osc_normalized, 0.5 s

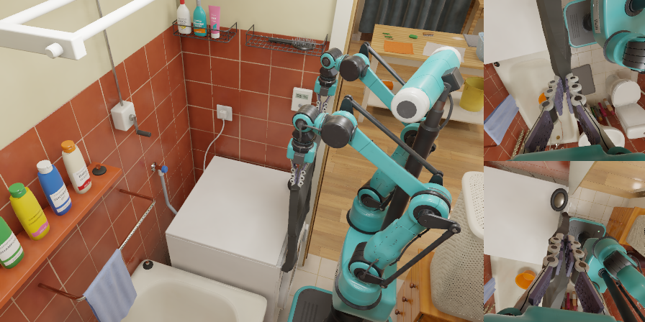R 320 -329 503, 4 -6 -100, -100 0 -4, 4. L 320 118 502, 0 0 -100, -100 0 0, 5. Camera 204 1028 1350, 25 -72 -64, -94 -33 1

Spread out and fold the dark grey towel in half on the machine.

[0.561, -0.004, -0.369, -0.132, -0.099, -0.007, 1.00, 0.575, 0.001, -0.370, 0.000, 0.000, 0.000, 0.88]
